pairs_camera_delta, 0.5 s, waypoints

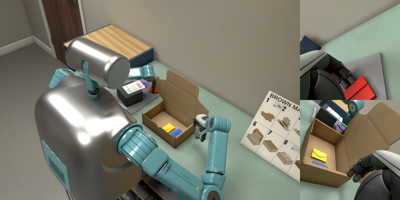R 228 147 1329, -2 64 77, -23 -75 62, 70, tips 15 5 124, 21 89 126, 4 89 125. L 30 -71 1751, 1 74 68, -23 66 -72, 41, tips 15 -14 124, 21 -70 125, 4 -70 125. Base. Camera 1146, 0 -74 -67

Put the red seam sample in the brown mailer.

R: position x=+0 y=+0 z=+1 grip=-1 thumb thumb_x=+0 thumb_y=+0 thumb_z=+0 index index_x=+0 index_y=+0 index_z=+0 middle middle_x=+0 middle_y=+0 middle_z=+0 | L: position x=-1 y=-43 z=-40 rotation rx=-0.3 ry=-0.2 rz=+0.3 grip=-16 thumb thumb_x=+1 thumb_y=-15 thumb_z=-2 index index_x=+0 index_y=+10 index_z=-2 middle middle_x=+0 middle_y=+5 middle_z=-1 | base forward=+0 left=+0 turn_left=+0.0
